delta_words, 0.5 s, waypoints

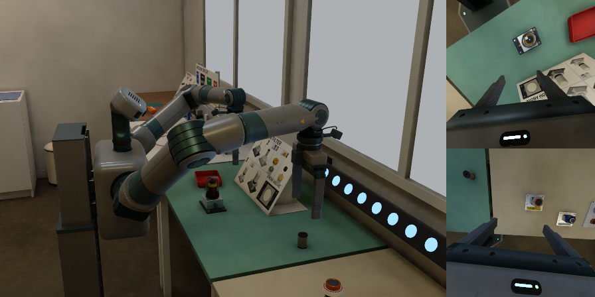R 232 552 1181, 0 100 0, 23 0 -97, 128. L 52 642 1819, 1 100 0, 1 0 100, 88. Base. Camera 890, 0 31 95, 100 0 0

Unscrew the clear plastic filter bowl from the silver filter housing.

R right 0 tipaway 0 L left 95 down 74 away 50 cw 17 tipleft 1 close 2 B500500500
